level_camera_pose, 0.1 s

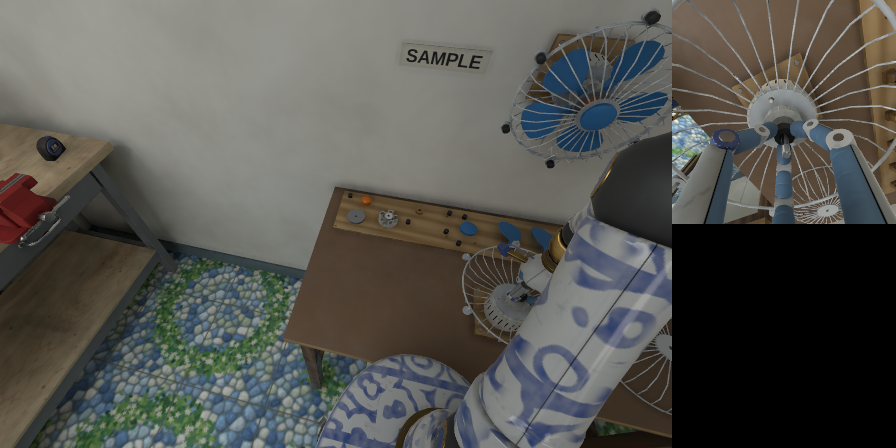R 435 662 319, 5 100 4, 93 -6 37, 18, tips 0 -17 146, 15 8 146, -15 9 146. Base. Camera 1548, 0 78 62, 100 0 0
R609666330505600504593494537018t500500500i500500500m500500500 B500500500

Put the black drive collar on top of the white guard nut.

R609668330505600504593494537003t500507497i489495495m510495495
